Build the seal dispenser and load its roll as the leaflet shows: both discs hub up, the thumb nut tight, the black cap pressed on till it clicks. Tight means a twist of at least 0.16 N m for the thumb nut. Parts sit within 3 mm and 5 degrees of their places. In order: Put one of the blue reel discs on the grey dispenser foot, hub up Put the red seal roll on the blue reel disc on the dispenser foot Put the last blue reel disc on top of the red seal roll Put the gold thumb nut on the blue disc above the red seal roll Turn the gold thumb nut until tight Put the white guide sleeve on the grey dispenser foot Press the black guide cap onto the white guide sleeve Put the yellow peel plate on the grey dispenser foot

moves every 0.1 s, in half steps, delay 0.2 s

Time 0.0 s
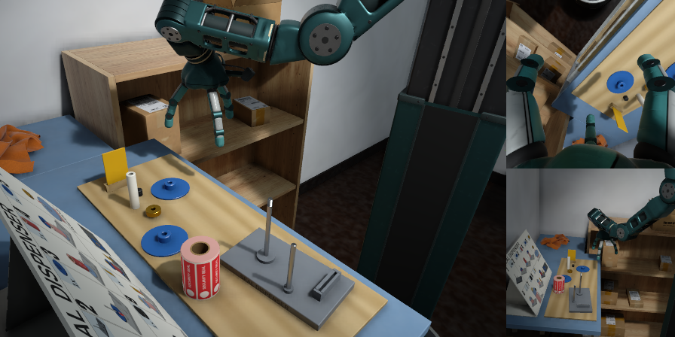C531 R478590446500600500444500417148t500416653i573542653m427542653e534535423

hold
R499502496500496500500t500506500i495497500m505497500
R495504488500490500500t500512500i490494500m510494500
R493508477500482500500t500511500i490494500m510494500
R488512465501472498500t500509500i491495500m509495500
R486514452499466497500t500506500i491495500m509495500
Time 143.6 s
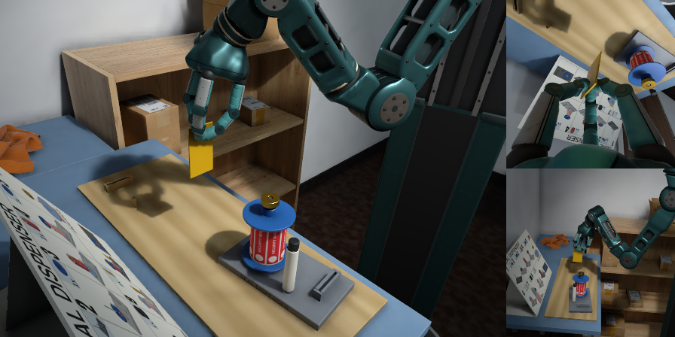C531 R489566386478595478574502433000t500490652i506503651m495503651e561558404

R586468441507466504500m520484482
R582472446508462507500m520484482
R582478446508462507500m520484482
R583484444508464507500m520484482
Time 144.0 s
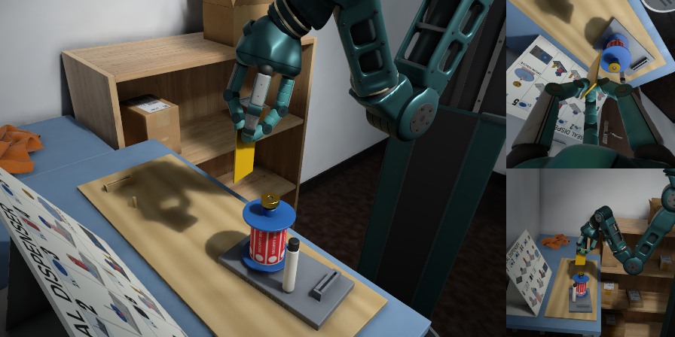C531 R507559374478595478586508449000t500490652i506503651m495503651e568559400

R580498446505474506500m520484482
R574516450503486503500m520483482
R566540456499502497500
R556560461495516494500m523486481
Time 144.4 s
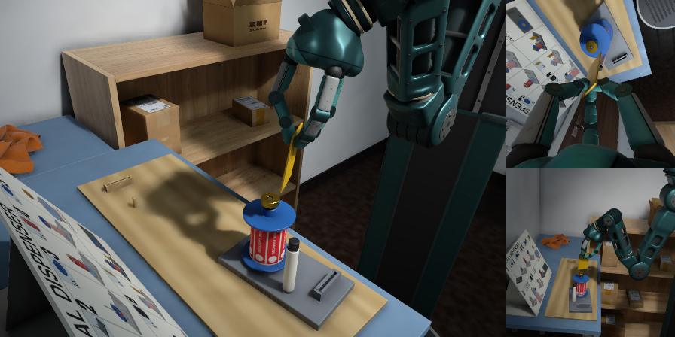C531 R524558363478595477594515469000t500490652i506503651m495503651e577561398

R543578471492528491500
R528588477490534491500
R516590484490536491500
R508584488492534491500
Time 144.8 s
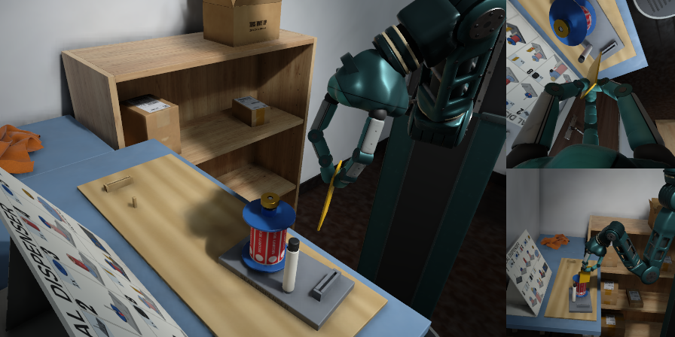C531 R534568357478595478591511459000t500490652i506503651m495503651e584563403

R504568493494526492500
R501548496495518494500
R500524500
hold
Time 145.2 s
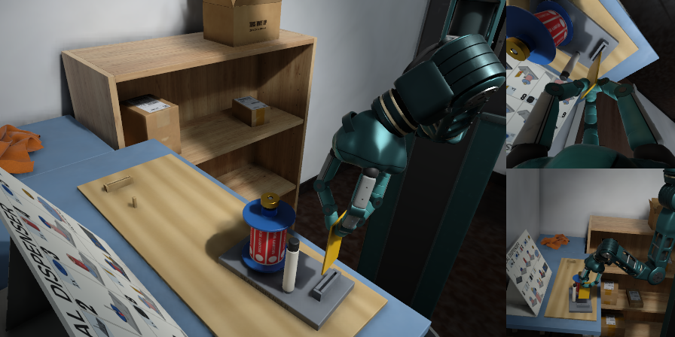C531 R536587354479595478578503438000t500490652i506503651m495503651e588564409

hold
hold
hold
hold
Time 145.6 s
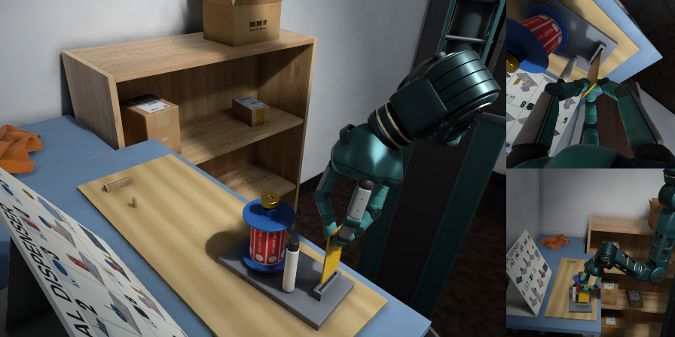C531 R536589354479595477577502436000t500490652i506503651m495503651e588564409

hold
R500504500500502500500
R500508500502502501500
R500510500
R500510500
R500512500
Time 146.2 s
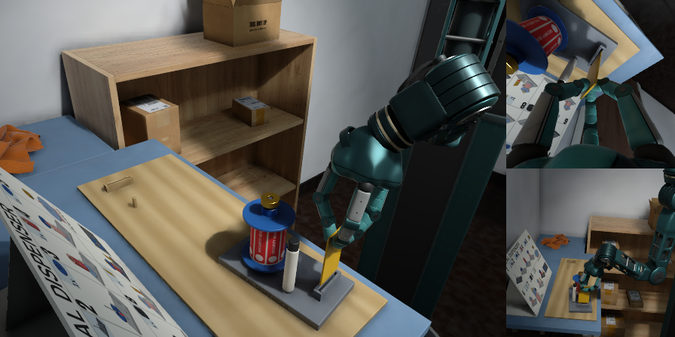C531 R536590354478595478576503435000t500490652i506503651m495503651e588564409

R500512500
R501510503t501523486
R501510503
R500510500
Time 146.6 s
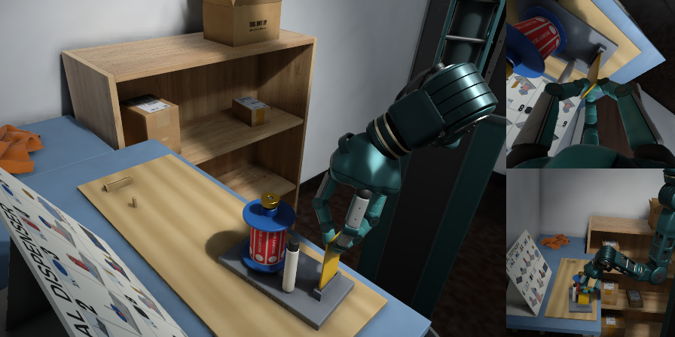C531 R536592354478595478576503435000t500490652i506503651m495503651e588564410

R500510500
R500506500
hold
hold
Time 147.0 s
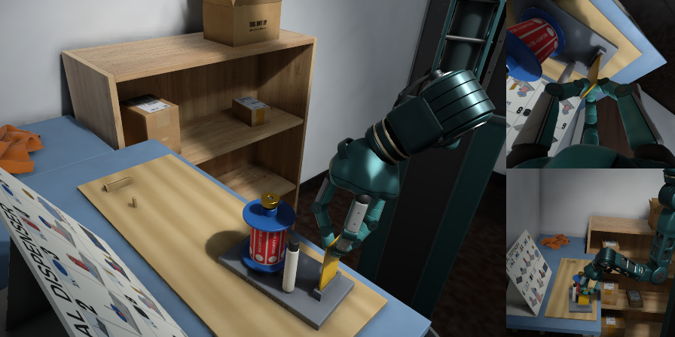C531 R536594354478595478576503436000t500490652i506503651m495503651e589564411

R500506500
R500512500t500517490i482490487m518489486
R499510502t500506497i494496496m507496496
R500504500t500499500i501500500m499500500
Rt500499500
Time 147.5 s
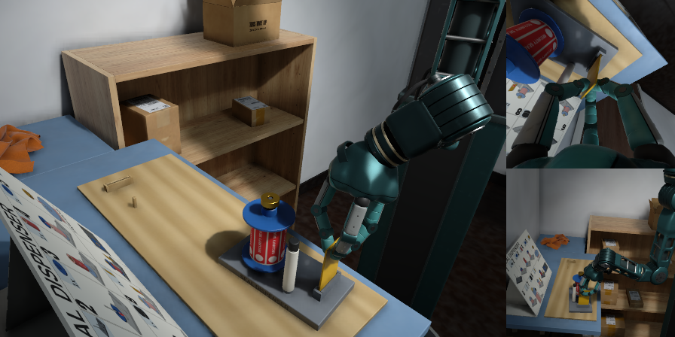C531 R536596354478595478576503435000t500489652i506503651m494503651e589564411

Rt500499500i501501500m499501500
Rt500499499i502501499m498501499
Rt500495499i505503500m494503500
Rt500493499i508504501m492505500
Rt500495500m493504501
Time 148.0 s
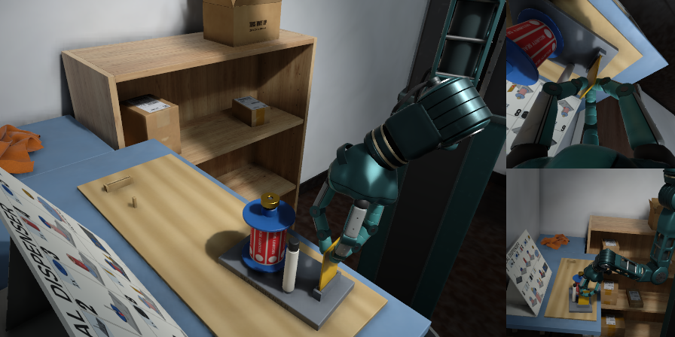C531 R536596354478595478576503436005t500486653i508505651m492505651e589564411

Rt500499500
Ri502501501
hold
hold
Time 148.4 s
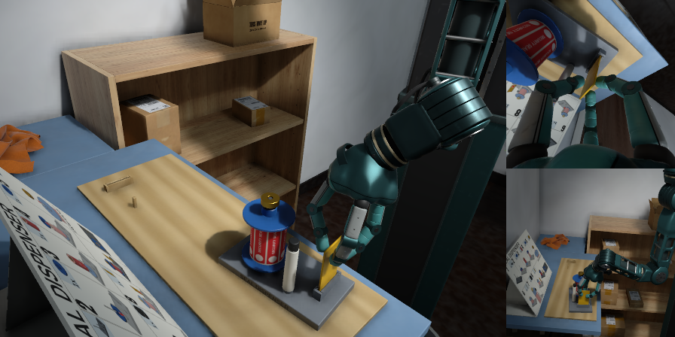C531 R536596354478595478576503435020t500481652i515509652m485509652e589564411

R500484500
R500466500500498500500
R499446502502492501500
R501432504505484504500t500497500i503502500m497502500
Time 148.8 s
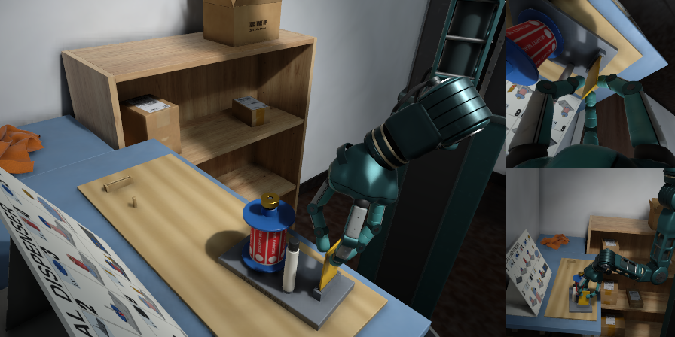C531 R536594354478595478576503436020t500481652i516509653m484509652e588564410

R505426510506476506500t500491500i508504500m492505500
R512430514506470506500t500486500i512507500m488507500
R523442522506470506500t500484500i515509500m485509500
R529452528506472506500t500485500i514508500m486508500
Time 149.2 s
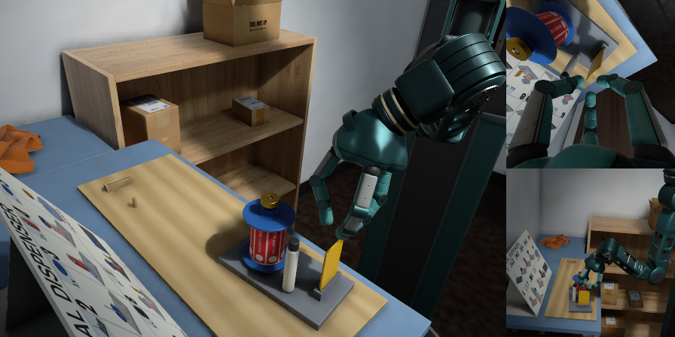C531 R537580356478595478584507446031t500475652i520512653m480512652e587564408

R525470527507478504500i510506500m490506500
R519484521503484503500
R509494511
hold
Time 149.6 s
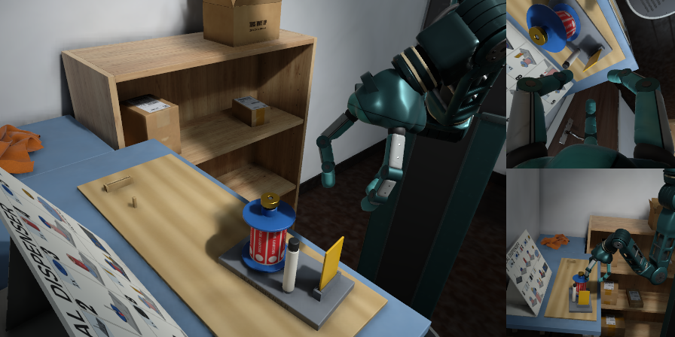C531 R542572361479595479592512463066t500459652i535520653m465520652e589564411

hold
hold
hold
hold
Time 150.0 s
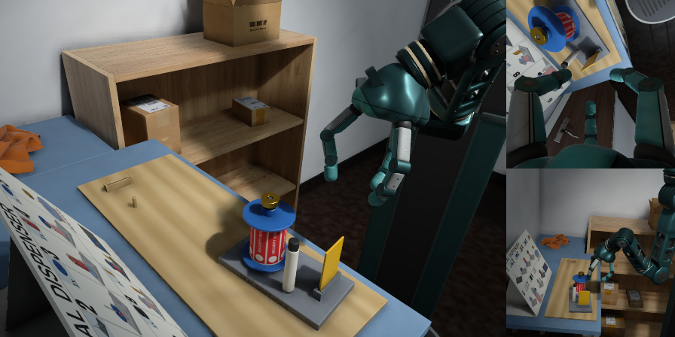C531 R543571362479595478593513465068t500458652i537521653m463521652e590564412

hold
hold
hold
hold
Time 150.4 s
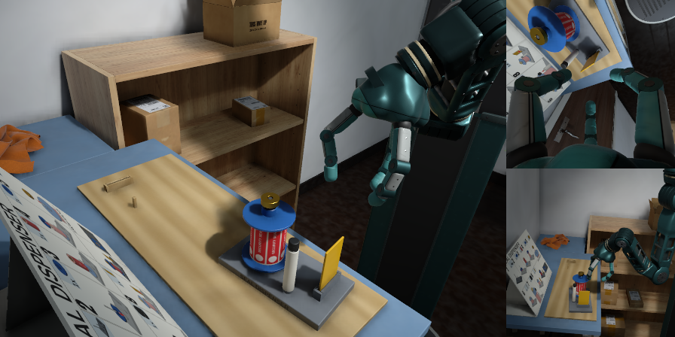C531 R543571362479595478593513465068t500458652i537521653m463521652e590564412

hold
hold
hold
hold
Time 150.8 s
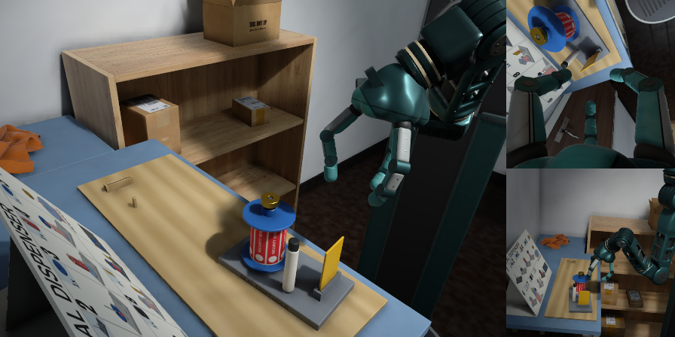C531 R542571362479595478593512465068t500458652i537521653m463521652e590564412

done
